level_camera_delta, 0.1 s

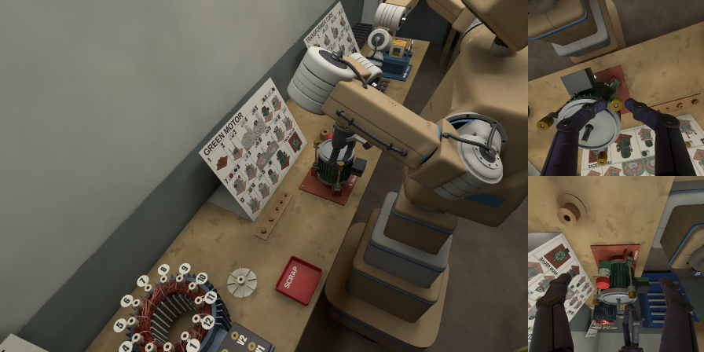R 255 681 845, -30 84 -45, 83 0 -56, 126, tips 0 -75 146, 0 74 147. L 173 693 632, 0 100 0, -70 0 -71, 25, tips 0 21 146, 0 -20 147. Base. Camera 862, -7 76 65, 100 9 0

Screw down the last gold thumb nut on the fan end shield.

R500500500500500500499t500500500i500499500 L500500500500500500498t500498500i500503500 B500500500
